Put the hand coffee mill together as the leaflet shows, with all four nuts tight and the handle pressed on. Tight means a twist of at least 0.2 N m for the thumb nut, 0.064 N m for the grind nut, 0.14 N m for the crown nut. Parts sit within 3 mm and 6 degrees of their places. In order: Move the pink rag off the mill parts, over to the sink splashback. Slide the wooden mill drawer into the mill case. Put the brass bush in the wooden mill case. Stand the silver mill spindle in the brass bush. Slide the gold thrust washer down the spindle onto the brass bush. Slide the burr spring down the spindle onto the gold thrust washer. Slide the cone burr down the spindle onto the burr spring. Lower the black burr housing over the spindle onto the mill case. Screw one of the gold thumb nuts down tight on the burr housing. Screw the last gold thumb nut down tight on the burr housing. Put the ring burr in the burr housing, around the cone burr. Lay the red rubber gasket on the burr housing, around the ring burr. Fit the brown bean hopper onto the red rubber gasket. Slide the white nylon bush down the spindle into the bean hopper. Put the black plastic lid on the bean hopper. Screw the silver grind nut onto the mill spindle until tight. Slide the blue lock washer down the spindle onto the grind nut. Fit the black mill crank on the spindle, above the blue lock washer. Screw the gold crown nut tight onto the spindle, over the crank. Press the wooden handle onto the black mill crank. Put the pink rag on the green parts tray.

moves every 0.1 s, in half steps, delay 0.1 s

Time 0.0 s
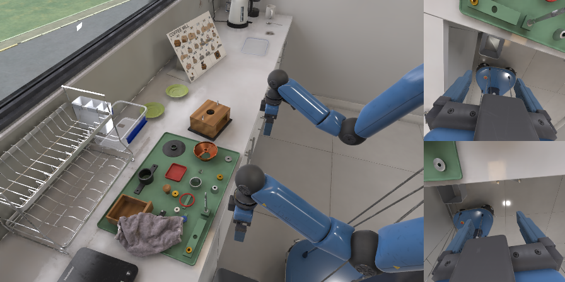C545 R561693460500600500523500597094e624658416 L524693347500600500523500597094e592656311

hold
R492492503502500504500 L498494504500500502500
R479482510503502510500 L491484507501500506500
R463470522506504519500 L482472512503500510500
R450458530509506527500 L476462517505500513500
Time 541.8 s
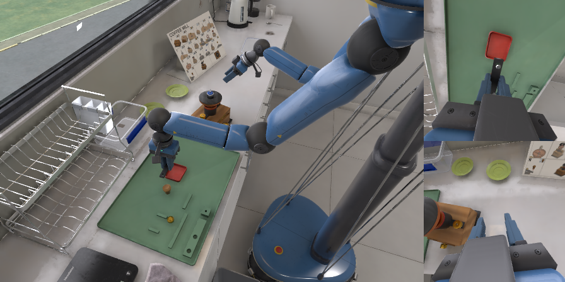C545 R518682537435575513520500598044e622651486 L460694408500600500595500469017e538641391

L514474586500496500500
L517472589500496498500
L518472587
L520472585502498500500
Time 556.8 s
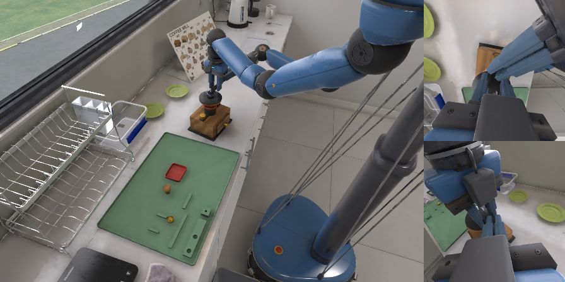C545 R509668511416541465462500593007e624651486 L505674504500600501584500446042e549625437

hold
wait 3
R500500500 L497498494500494500500
R498500502500496500500 L492498487500488500500
R496500502500494500500 L489500478500480500500
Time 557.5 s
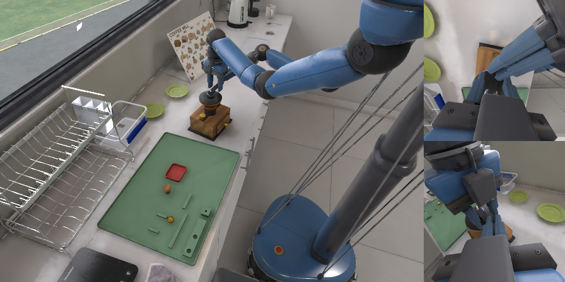C545 R509668511416541465462500592007e623651486 L504674503500600501586500449041e548626436

R496500503500492500500 L487500474500474500500
R494498503500490500500 L483500472500472500500
R494498503500488500500 L481500474500474500500
R494498501500488500500 L487504478500480500500
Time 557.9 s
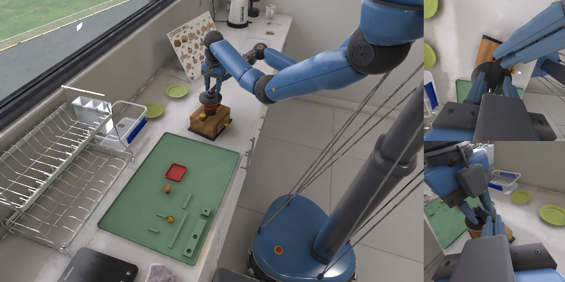C545 R507668512418541460456500590007e620650489 L501674498500600501593500464041e548628433

R496498502500490500500 L492506483498484500500
R498500502500494500500 L495508489
R498498502500496500500 L500508496500498500500
L502506498
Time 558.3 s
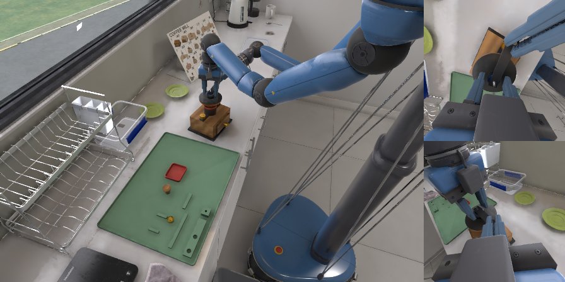C545 R506668512421541454450500587007e617648492 L499675494500600500597500475041e547629431

L502504500
hold
L500500500
hold
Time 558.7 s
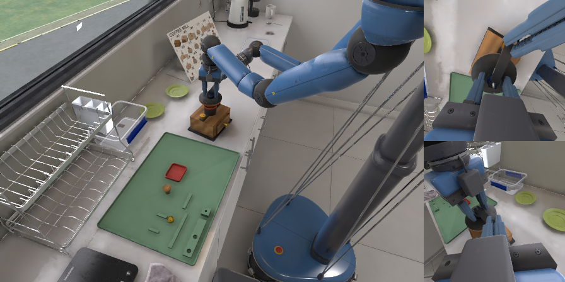C545 R506668512422541453449501586007e616648492 L499677494500600501597500475041e548629431

L500500498
L500500498500500500460
hold
hold
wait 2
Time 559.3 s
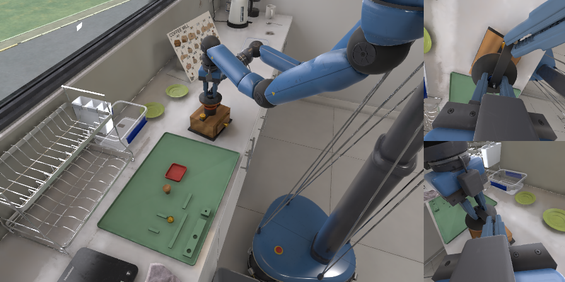C545 R506668512422541453449501586007e616648492 L499677494500600500597500475029e548629431

hold
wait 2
L502500500500504500500
L500500502500510500500
L500500502500518500500
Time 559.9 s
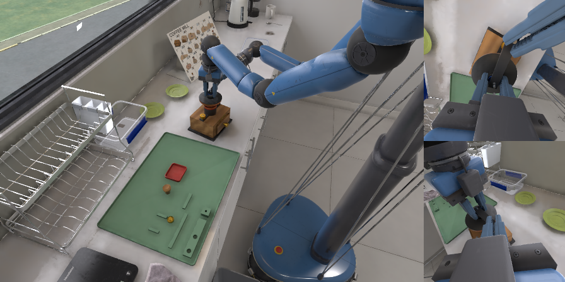C545 R506668512422541453449501586007e616648492 L499677494500600500596500473029e548629431

L500500500500522500500
L500500500502524500500
L502500500502524500500
L502500500500522500500
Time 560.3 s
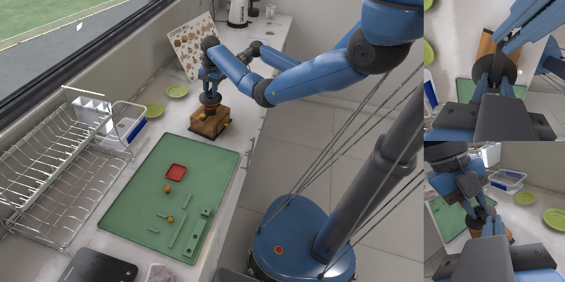C545 R506668512422541453449501586007e616648492 L499677494500600501591500457029e547629431

L502500500500518500500
L502500500500510500500
hold
hold
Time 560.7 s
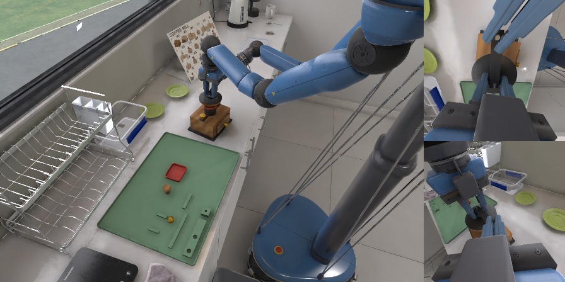C545 R506668512422541453449501586007e616648492 L499677494500600500586500448029e548629431

hold
hold
hold
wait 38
L502500500500506500500
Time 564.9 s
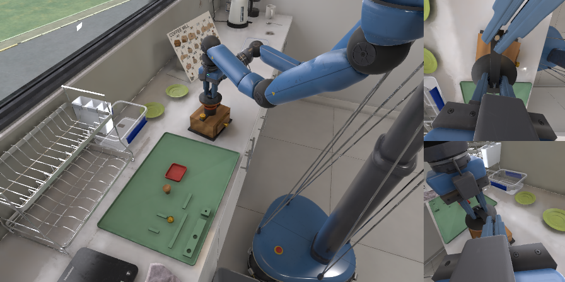C545 R506668512422541453449501586007e616648492 L499677494500600500586500448029e548629431

L502500502500512500500
L502500500500518500500
L502500500500522500500
L500500500500520500500
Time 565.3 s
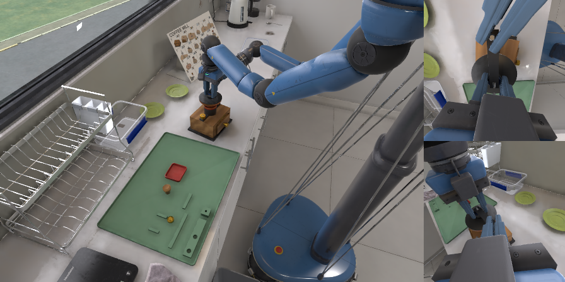C545 R506668512422541453449501586007e616648492 L499677494500600500580500440029e548629431

L500500502500518500500
hold
hold
L502500500
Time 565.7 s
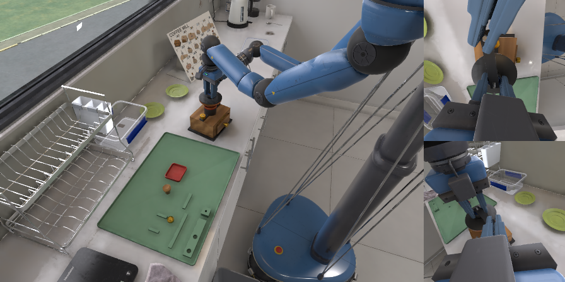C545 R506668512422541454449500586007e617648492 L499677494500600500574500432029e547629431

hold
hold
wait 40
L502500500500500498515
L502500500500500498509
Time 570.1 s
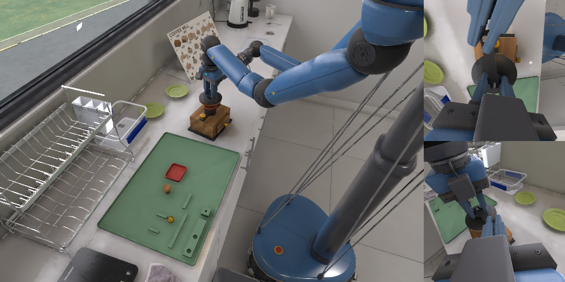C545 R506668512422541453449501586007e616648492 L499677494500600500574500432029e548629431

hold
R500500500 L500500500
hold
hold
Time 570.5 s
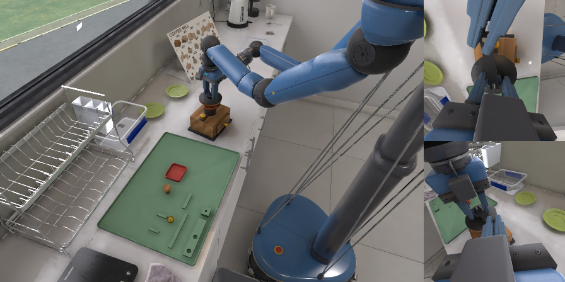C545 R506668512422541453449501586007e616648492 L499677494501600500574500432038e547629431

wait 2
L500498500500488502500
L500498500500472500500
L502500500500454500500
L500500500500442500500
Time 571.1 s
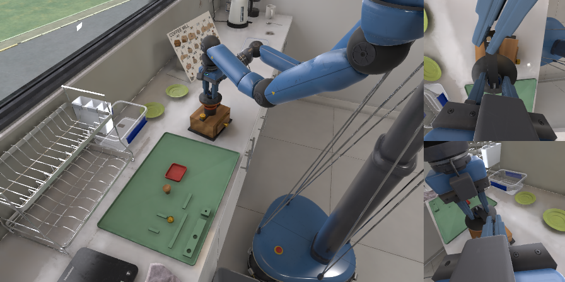C545 R506668512422541453449501586007e616648492 L499677494500600500580500440038e547629431

L500500500500448500500
L500498498500462500500
L502498498500480500500
hold
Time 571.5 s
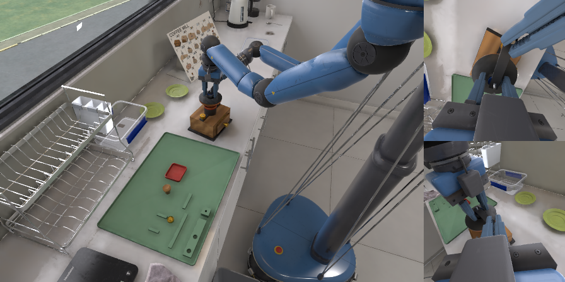C545 R506668512422541453449501586007e616648492 L499677494500600500596500474038e547629431

L500500500
hold
L500500500500502500462
hold
hold
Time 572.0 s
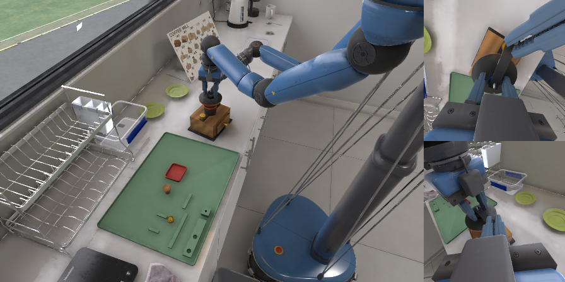C545 R506668512422541453449501586007e616648492 L499677494500600500597500476038e547629431

hold
hold
hold
hold
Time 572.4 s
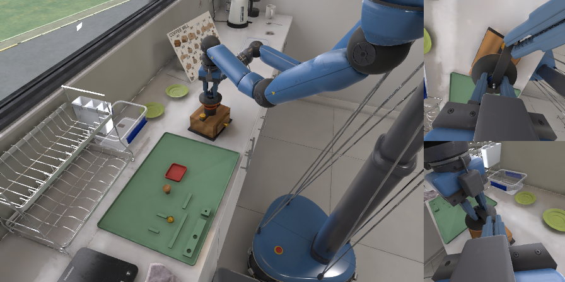C545 R506668512422541453449501586007e616648492 L499677494500600500597500475031e547629431

hold
L500498498500506500500
L500498498500514500500
L500498500500520500500
L500498500500524500500
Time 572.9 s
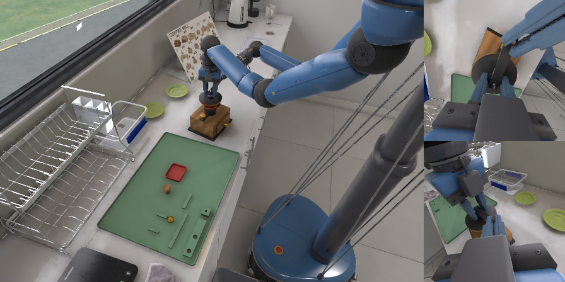C545 R506668512422541453449501586007e616648492 L499677494500600500596500470031e547629431

L500498500500526500500
L500498500500526500500
L500498498500522500500
L500498498502518500500
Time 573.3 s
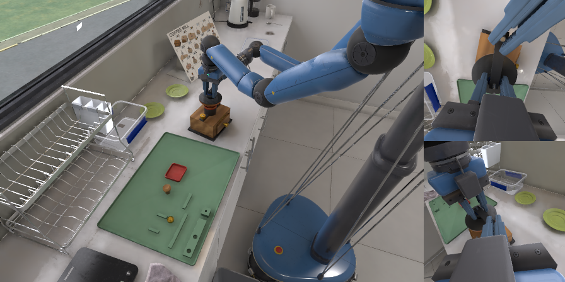C545 R506668512422541453449501586007e616648492 L499677494501600500589500453031e547629431

hold
hold
hold
hold
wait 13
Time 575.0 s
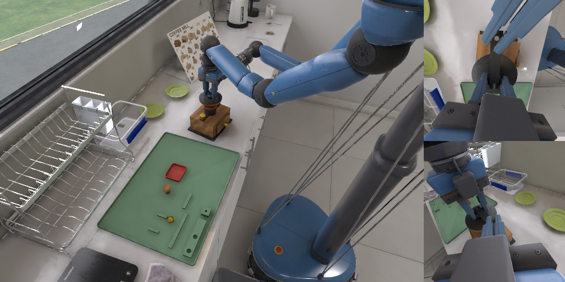C545 R506668512422541453449501586007e616648492 L499677494501600501585500447031e547629431

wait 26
L500498500498502500515
L500498500498502500507
hold
hold
hold
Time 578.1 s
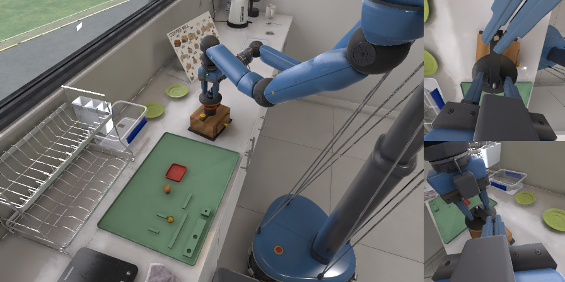C545 R506668513422541453449501586007e616648492 L499677494501600500584499446046e547629431

hold
hold
hold
L502490500
L502478498
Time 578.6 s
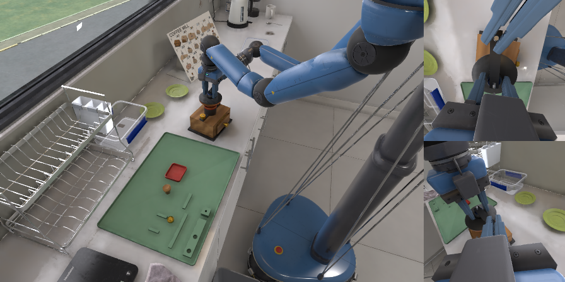C545 R506668512422541453449501586007e616648492 L499677494501600500584499446038e547629431

L500464498
L497458496500498500500
L487464476500490500500
L474476452500482500500
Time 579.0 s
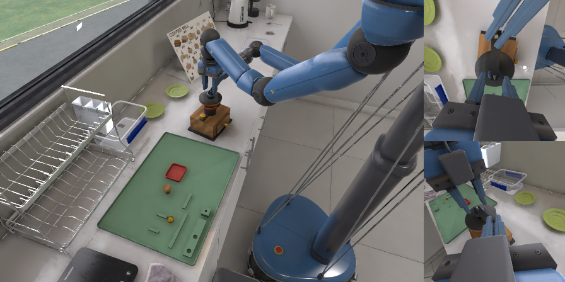C545 R506668512422541453449501586007e616648492 L498669493500600500585500448038e547628432

L462490433500476500500
L457500422500474500500
L458508416500472500500
L462510417500470500500
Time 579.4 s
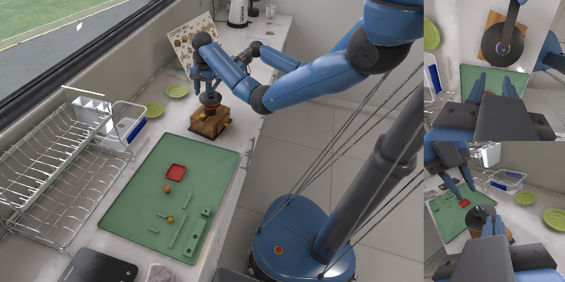C545 R506668512422541453449501586007e616648492 L490667478500600501593500464038e544632425

L466514417498470500500
L470518416498470500500
L474520414500472500500
L478522413500472500500
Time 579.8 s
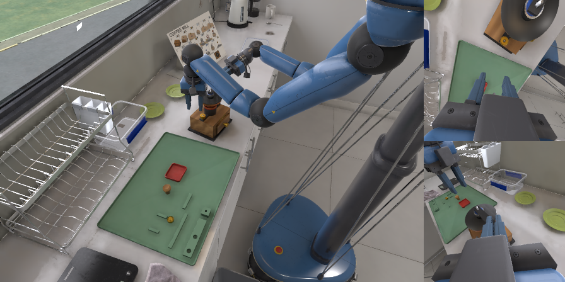C545 R506668512422541453449501586007e616648492 L483671460500600501599500486038e543637415

L482524413500472500500
L484526415498472500500
L484526415498472500500
L482524415500472500500
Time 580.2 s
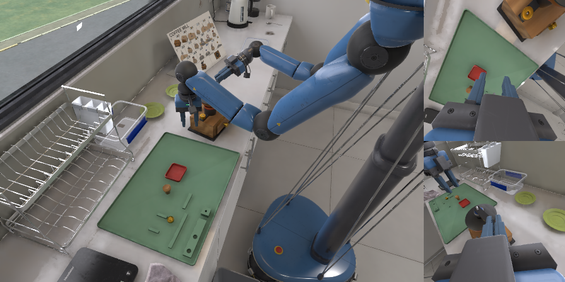C545 R506668512422541453449501586007e616648492 L478677439500600501599500510038e545643402

L482524413500470500500
L482524413498472500500
L482522413498472502500
L482522413500472502500
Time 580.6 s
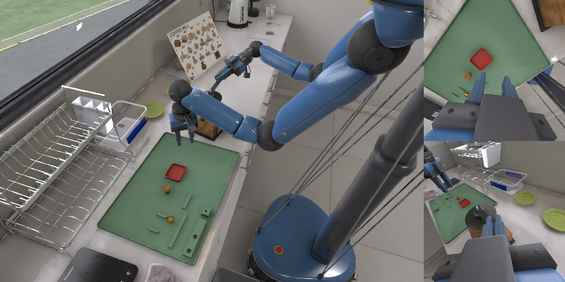C545 R506668512422541453449501586007e616648492 L475682422500600501596499529038e547645396

L482522413500472500500
L484524413500472500500
L484524413498472500500
L484522413498472500500
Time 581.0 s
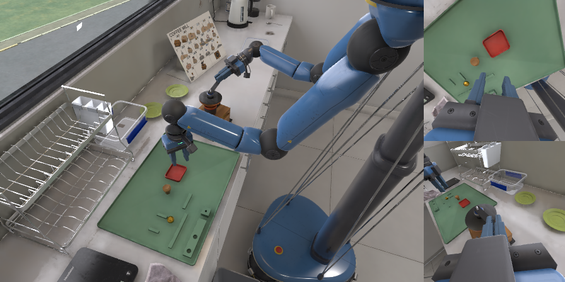C545 R506668512422541453449501586007e616648492 L471687403500600501587499549038e548646389

L482522413500472500500
L483524411500472500500
L484526413498472500500
L486530418498474500500
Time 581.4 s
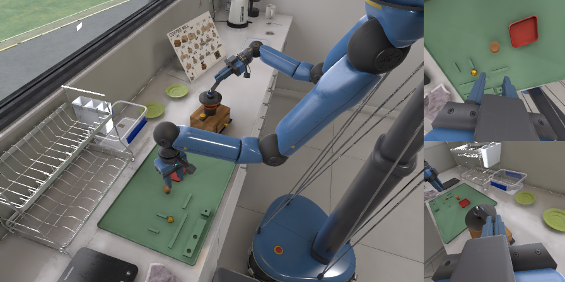C545 R506668512422541453449501586007e616648492 L467692383500600501575499567038e546646382

L488538432500480502500
L490544446500486502500
L495546461500492500500
L495546471498496500500
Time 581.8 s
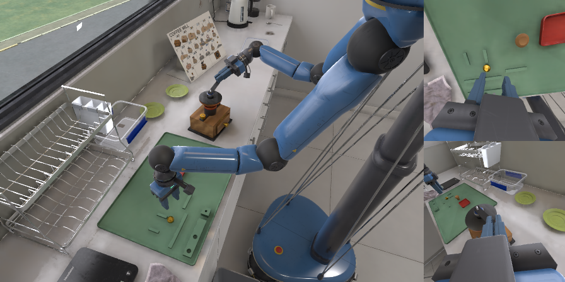C545 R506668512422541453449501586007e616648492 L465701369500600501565499576038e545645377

L496550479
L498550484
L497540488500500502500
L499528492
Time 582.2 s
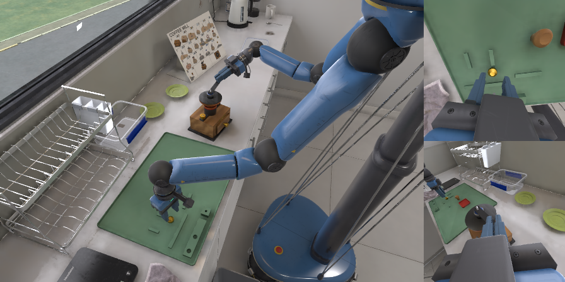C545 R506668512422541453449501586007e616648492 L464712365501600500564499577038e543644375

L500514496
L500504500
hold
hold
L500502500
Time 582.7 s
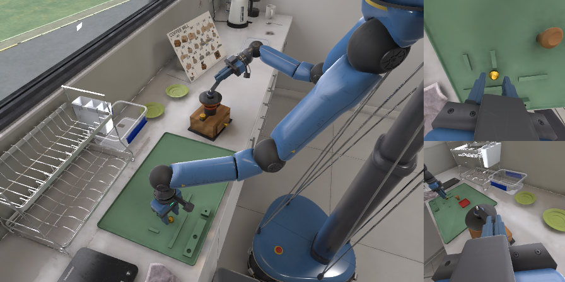C545 R506668512422541453449501586007e616648492 L464715364500600500564500577038e542644375

L500506498
L500510498
L502512498
L502514500
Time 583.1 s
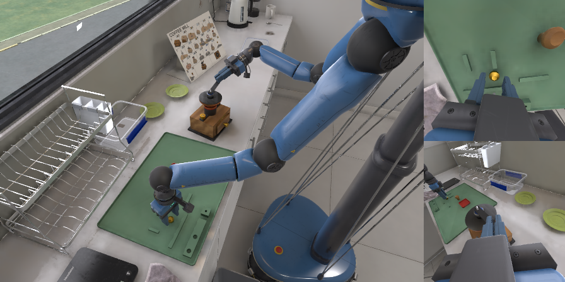C545 R506668512422541453449501586007e616648492 L464717364500600500564500577038e542643375

L502514500
L500512500
L502508500
hold
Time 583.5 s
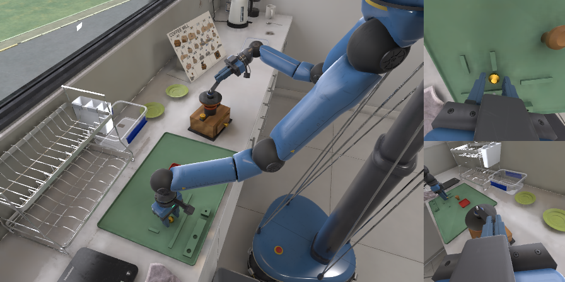C545 R506668512422541453449501586007e616648492 L464720364500600500564500577038e542643375

hold
L500500500
hold
L500500500500500500462
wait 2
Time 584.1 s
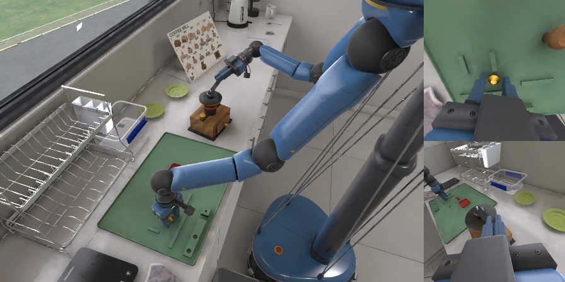C545 R506668512422541453449501586007e616648492 L464720364500600500564500577037e542643375

hold
hold
hold
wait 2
L500490500
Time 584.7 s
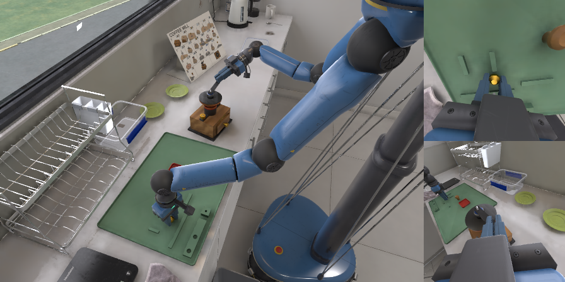C545 R506668512422541453449501586007e616648492 L464720364500600500564500577023e542643375

L500482500
L500474500
L500466502500498500500
L503460512500492500500
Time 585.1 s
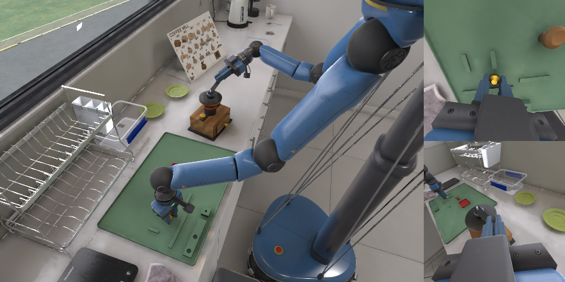C545 R506668512422541453449501586007e616648492 L464715364500600500563500577023e543644375

L503458527500484500500
L503462545500474498500
L503466557500468498500
L505470561500466500500
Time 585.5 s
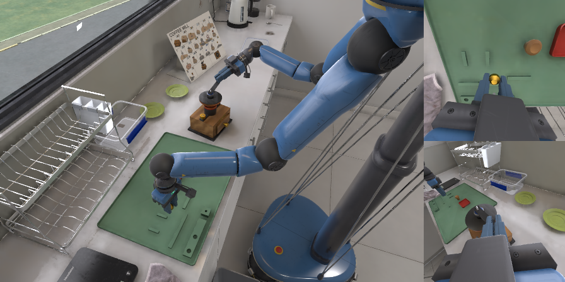C545 R506668512422541453449501586007e616648492 L464707371500600500551500586023e544645377

L505470561502466500500
L505470561502466500500
L505468559500466500500
L503468559500466500500
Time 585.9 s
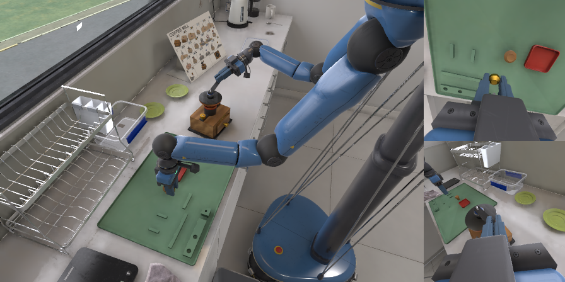C545 R506668512422541453449501586007e616648492 L465701385500600500527500596023e546645382

L503468561502464500500
L505468561502464498500
L509468561500466498500
L507468561500466500500
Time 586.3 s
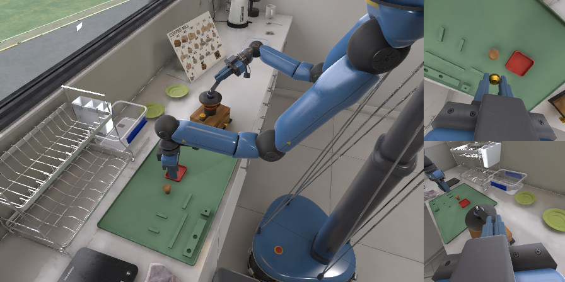C545 R506668512422541453449501586007e616648492 L466694398500600500500500600023e545645386

L509472561500466500500
L511472562500466500500
L511472562500466500500
L511472562502464500500
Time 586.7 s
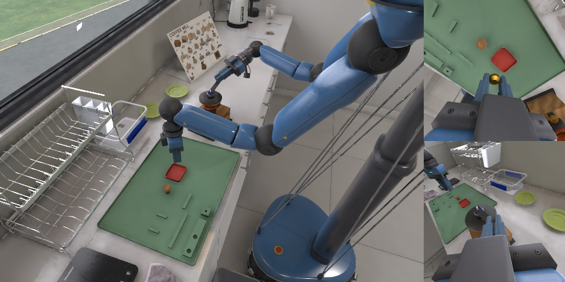C545 R506668512422541453449501586007e616648492 L468688412500600500475500597023e544644391

L510474564502464500500
L510474564500466498500
L513474562500466498500
L512474564500466500500
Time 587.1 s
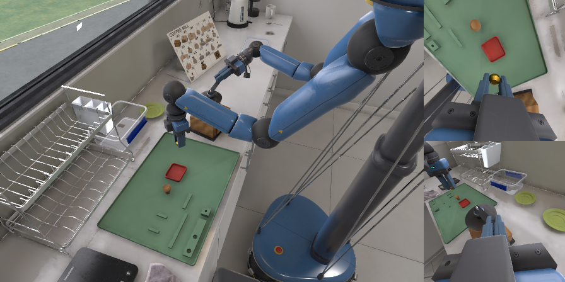C545 R506668512422541453449501586007e616648492 L470682426500600500450500587023e543643397

L512474566500466500500
L512474568502466500500
L510474568502464500500
L510474566500464500500
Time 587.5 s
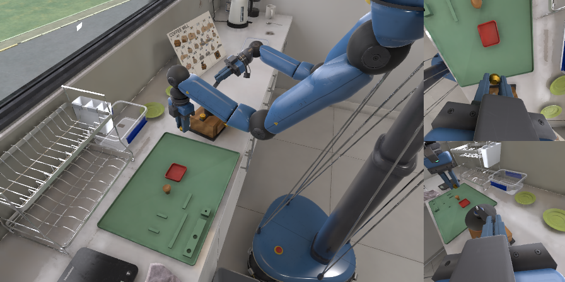C545 R506668512422541453449501586007e616648492 L473676442500600500426500568023e541639405

L510472566500466500500
L512474564500466500500
L515478562500466500500
L517478558502466500500
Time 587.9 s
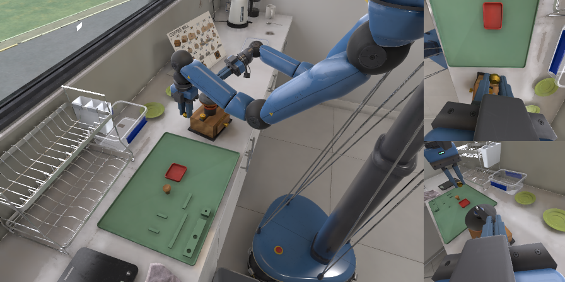C545 R506668512422541453449501586007e616648492 L476671456500600500411500546023e539635413

L521482557502464500500
L526484555500464500500
L528488554500466500500
L530488552502466500500
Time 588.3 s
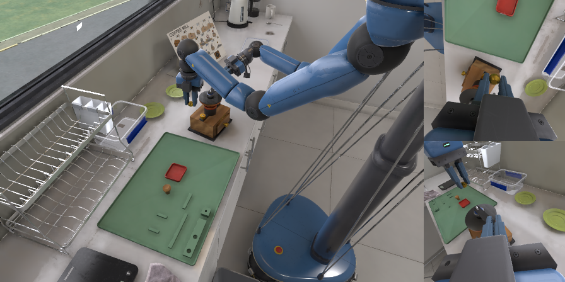C545 R506668512422541453449501586007e616648492 L480668467500600500403500524023e539632418

L532490552502466500500
L534494548500466500500
L535494547500466500500
L535494547500466500500
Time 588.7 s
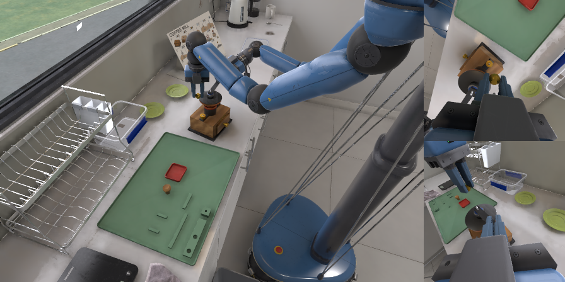C545 R506668512422541453449501586007e616648492 L488666480500600500400500495023e542630425

L537494547500466498500
L537496547500464498500
L535494545500466500500
L528498538500476500500
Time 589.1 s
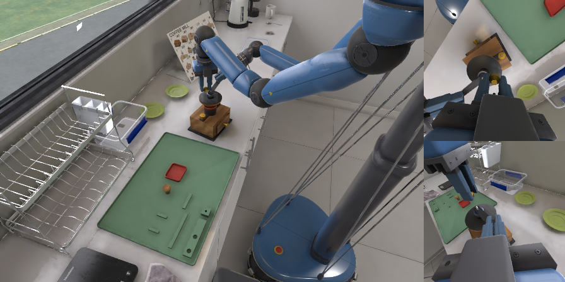C545 R506668512422541453449501586007e616648492 L496665490500600500405500469023e545628431

L521502527502486500500
L514504518502492500500
L509504509
L503502504
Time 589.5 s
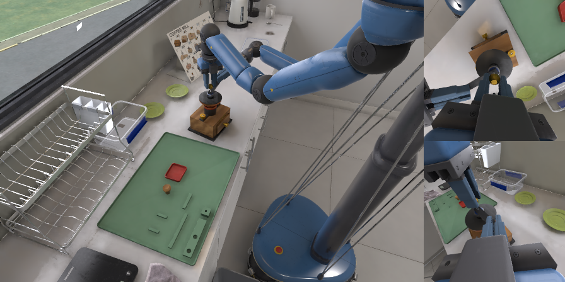C545 R506668512422541453449501586007e616648492 L499666495500600501408500462023e546627433

hold
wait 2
L500500498
L500504496
L498504496
